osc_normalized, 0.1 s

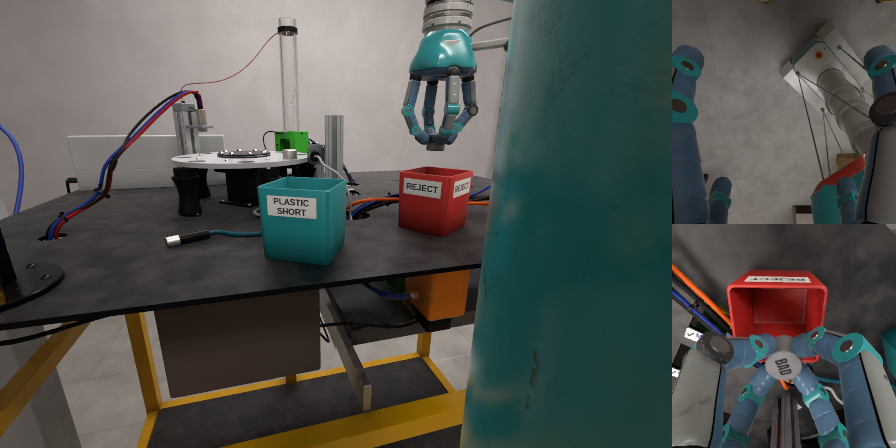R 231 -551 133, 0 0 -100, 84 55 0, 20, tips 0 -17 122, 16 0 122, 0 16 122, -17 0 122. L 419 -7 248, 0 0 -100, 0 -100 0, 126, tips 0 73 123, 73 0 123, 0 -73 123, -73 0 123. Camera 123 -81 149, 48 -83 -30, -87 -50 0

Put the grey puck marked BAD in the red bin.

[-0.007, -0.007, -0.021, 0.000, 0.000, 0.000, 0.92, 0.000, 0.000, 0.000, 0.000, 0.000, 0.000, 0.000, 0.000, 0.000, 0.000, 0.000, 0.000, 0.000, 0.000, 0.000, 0.000, 0.000, 0.000, -1.00, 0.000, 0.000, 0.000, 0.000, 0.000, 0.000, 0.000, 0.000, 0.000, 0.000, 0.000, 0.000]
